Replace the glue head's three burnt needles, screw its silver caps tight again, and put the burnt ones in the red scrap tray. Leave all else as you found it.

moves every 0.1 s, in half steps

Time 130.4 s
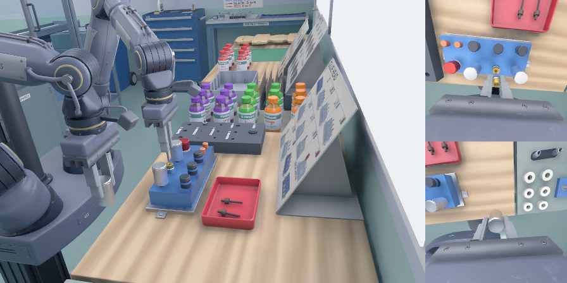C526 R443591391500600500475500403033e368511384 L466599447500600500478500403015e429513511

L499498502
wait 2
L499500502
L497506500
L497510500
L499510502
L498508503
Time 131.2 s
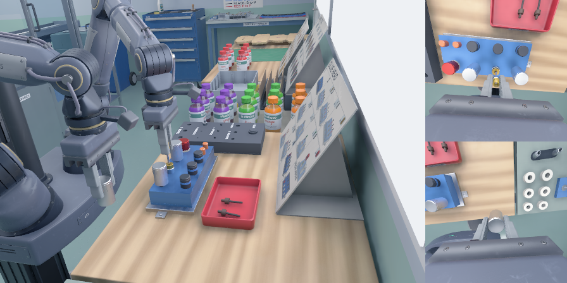C526 R443591391500600500475500403033e368511384 L466601446500600500478500403015e430513510

L498510503
L499510502
L500510500
L499510502
L498508503
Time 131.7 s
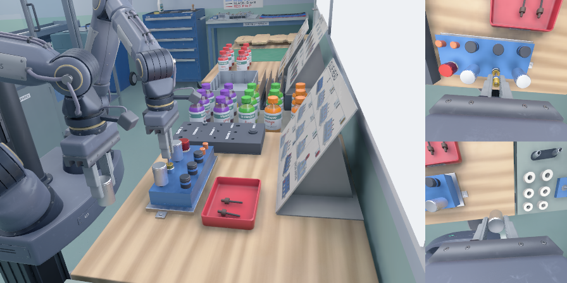C526 R443591391500600500475500403033e368511384 L466604446500600500478500403015e431514509

L499508502
L497510500
L497510500
L499508502
L499508502
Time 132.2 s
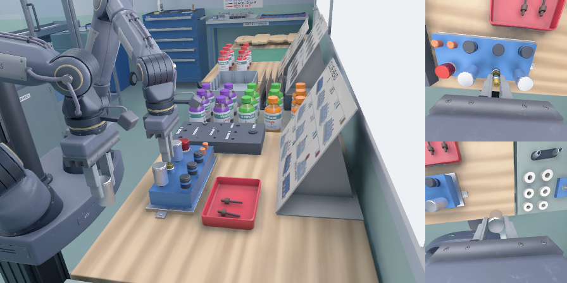C526 R443591391500600500475500403033e368511384 L466607446500600500478500403015e432514509

L499510502
L499510502
L499510502
L497508500
hold
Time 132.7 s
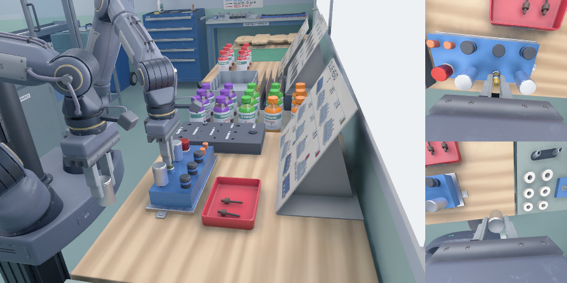C526 R443591391500600500475500403033e368511384 L466609446500600500478500403015e432515508

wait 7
L499498502500500500513
hold
hold
hold
hold
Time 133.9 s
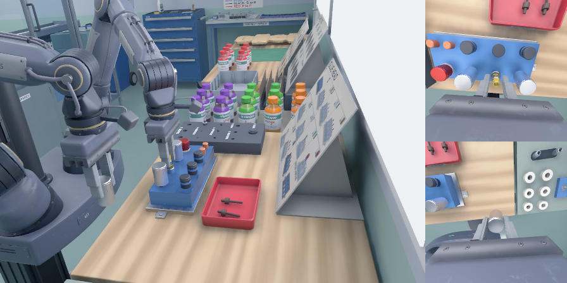C526 R443591391500600500475500403033e368511384 L466609446500600500478500403028e432515508

hold
L499490502
L499468502
R501498508500498500500 L498446506
R507498523500490500500 L500432513
R515498545500482500500 L506438531
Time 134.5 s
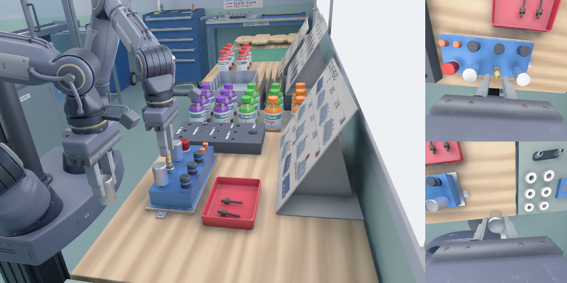C526 R443591393500600500478500403033e369511384 L466600447500600500478500403028e429513511

R526496567500474500500 L515460558
R534496583500468500500 L521484583
R536496590500464500500 L524496601
R534498589501464498500 L527498611
R533498590501464498500 L529500615
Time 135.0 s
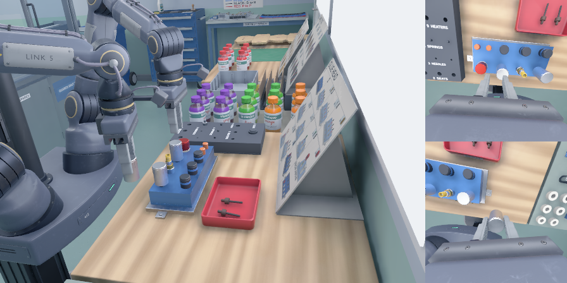C526 R452591413500600500506500400033e384515378 L472595469500600500478500403028e422511525

R534496589501464498500 L527500614
R536496587500464500500 L526500612
R534498586500466500500 L527500611
R531498583501468498500 L527500611
R527498572501470498500 L527500611
